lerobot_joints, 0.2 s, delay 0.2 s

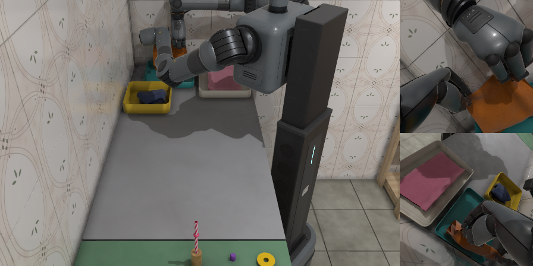R joints 71 40 -61 72 84 -91 -87, 659 -170 974, 34 -39 -85, -56 65 -52, 0, tips 16 45 120, 24 58 124, 6 57 124, -13 53 121. L joints 52 14 -40 65 56 -29 -14, 749 -89 973, 34 -39 -86, -56 64 -52, 0, tips 17 -41 122, 24 -55 124, 6 -55 124, -13 -50 121. Torso joints 689. Base. Camera -612 1156 1734, 54 -62 -58, -75 -66 0
{"right_j1.pos": 70.7, "right_j2.pos": 39.5, "right_j3.pos": -61.2, "right_j4.pos": 72.2, "right_j5.pos": 84.2, "right_j6.pos": -91.2, "right_j7.pos": -86.8, "right_grip.pos": 0, "right_thumb_x.pos": 15.9, "right_thumb_y.pos": 45.5, "right_thumb_z.pos": 119.9, "right_index_x.pos": 24.5, "right_index_y.pos": 57.5, "right_index_z.pos": 123.6, "right_middle_x.pos": 5.6, "right_middle_y.pos": 57.0, "right_middle_z.pos": 124.1, "right_ring_x.pos": -13.1, "right_ring_y.pos": 52.8, "right_ring_z.pos": 121.1, "left_j1.pos": 52.3, "left_j2.pos": 14.1, "left_j3.pos": -39.6, "left_j4.pos": 64.9, "left_j5.pos": 56.1, "left_j6.pos": -29.5, "left_j7.pos": -13.5, "left_grip.pos": 0, "left_thumb_x.pos": 16.9, "left_thumb_y.pos": -40.8, "left_thumb_z.pos": 122.1, "left_index_x.pos": 24.2, "left_index_y.pos": -54.7, "left_index_z.pos": 124.1, "left_middle_x.pos": 5.6, "left_middle_y.pos": -55.2, "left_middle_z.pos": 124.0, "left_ring_x.pos": -12.9, "left_ring_y.pos": -50.3, "left_ring_z.pos": 120.9, "t1.pos": 688.9, "forward.pos": 0.0, "left.pos": 0.0, "turn_left.pos": 0.0}

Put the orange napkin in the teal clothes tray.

{"right_j1.pos": 67.9, "right_j2.pos": 38.6, "right_j3.pos": -60.8, "right_j4.pos": 74.9, "right_j5.pos": 84.9, "right_j6.pos": -89.9, "right_j7.pos": -84.4, "right_grip.pos": 0, "right_thumb_x.pos": 20.2, "right_thumb_y.pos": 62.8, "right_thumb_z.pos": 111.0, "right_index_x.pos": 23.6, "right_index_y.pos": 43.5, "right_index_z.pos": 117.8, "right_middle_x.pos": 5.6, "right_middle_y.pos": 49.0, "right_middle_z.pos": 120.1, "right_ring_x.pos": -13.3, "right_ring_y.pos": 53.3, "right_ring_z.pos": 120.5, "left_j1.pos": 47.2, "left_j2.pos": 17.1, "left_j3.pos": -40.0, "left_j4.pos": 70.8, "left_j5.pos": 53.4, "left_j6.pos": -31.7, "left_j7.pos": -11.7, "left_grip.pos": 0, "left_thumb_x.pos": 20.7, "left_thumb_y.pos": -65.0, "left_thumb_z.pos": 110.2, "left_index_x.pos": 23.3, "left_index_y.pos": -39.4, "left_index_z.pos": 117.1, "left_middle_x.pos": 5.6, "left_middle_y.pos": -46.9, "left_middle_z.pos": 120.1, "left_ring_x.pos": -13.0, "left_ring_y.pos": -51.0, "left_ring_z.pos": 120.9, "t1.pos": 688.9, "forward.pos": 0.0, "left.pos": 0.0, "turn_left.pos": 0.0}
